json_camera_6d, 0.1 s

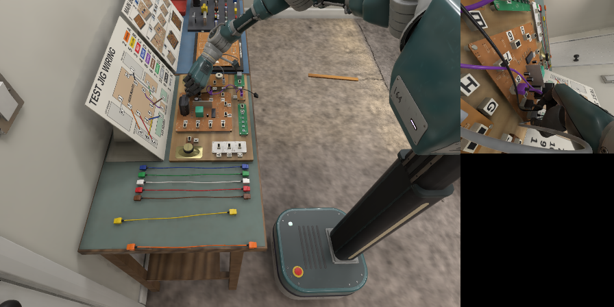R -159 -234 1046, -68 44 58, -2 79 -62, 3, tips 13 34 124, 16 59 125, 6 45 63, -10 43 56, -22 42 51. Base. Camera 1550, 1 -57 -82
{"arm": {"position": [-0.159, -0.234, 1.046], "rotation": [0.733, 0.430, 0.527, -0.017, 0.786, -0.617], "gripper": 0.003, "thumb": [0.013, 0.034, 0.124], "index": [0.016, 0.059, 0.125], "middle": [0.006, 0.045, 0.063], "ring": [-0.010, 0.043, 0.056], "little": [-0.022, 0.042, 0.051]}, "base": [0.000, 0.000, 0.000]}

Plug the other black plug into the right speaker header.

{"arm": {"position": [-0.157, -0.233, 1.047], "rotation": [0.735, 0.426, 0.527, -0.015, 0.788, -0.616], "gripper": 0.000, "thumb": [0.017, 0.052, 0.117], "index": [0.019, 0.041, 0.118], "middle": [0.006, 0.044, 0.063], "ring": [-0.010, 0.043, 0.057], "little": [-0.021, 0.042, 0.052]}, "base": [0.000, 0.000, 0.000]}
